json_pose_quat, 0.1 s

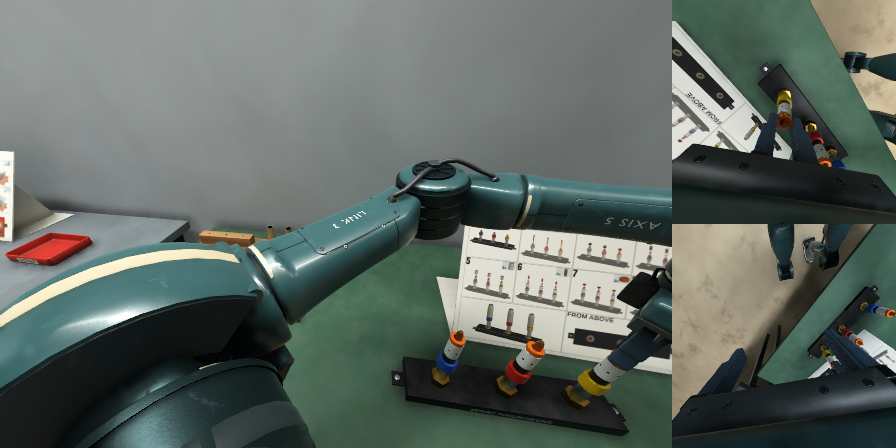R 300 -185 341, 0 0 -100, 0 100 0, 110. L 511 -57 165, 1 1 -100, -98 18 -1, 20. Base. Head 50 32. Camera 87 68 487, 55 65 -53, 77 -64 0
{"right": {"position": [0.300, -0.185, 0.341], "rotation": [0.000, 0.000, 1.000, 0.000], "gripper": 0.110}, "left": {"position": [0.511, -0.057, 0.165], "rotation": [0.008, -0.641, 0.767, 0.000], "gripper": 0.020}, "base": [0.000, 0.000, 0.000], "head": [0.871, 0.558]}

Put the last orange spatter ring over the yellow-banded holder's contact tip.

{"left": {"position": [0.511, -0.057, 0.158], "gripper": 0.009}}
